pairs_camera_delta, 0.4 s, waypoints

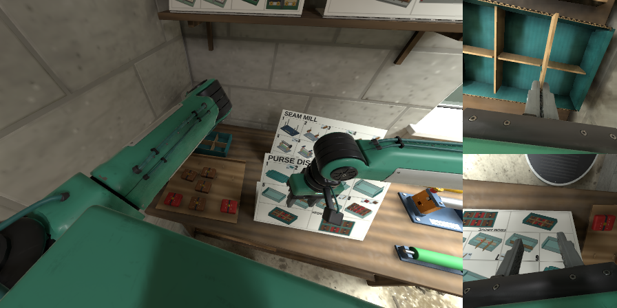R 200 141 448, 0 66 75, -100 2 -1, 52. L -173 -133 898, 0 65 76, -97 -17 15, 2. Base. Head 17 49. Camera 1534, 0 -66 -75

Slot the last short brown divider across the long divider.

R: position x=+0 y=+0 z=+0 | L: position x=-1 y=+3 z=+6 grip=-2 | head pan=+0.1 tilt=+0.0
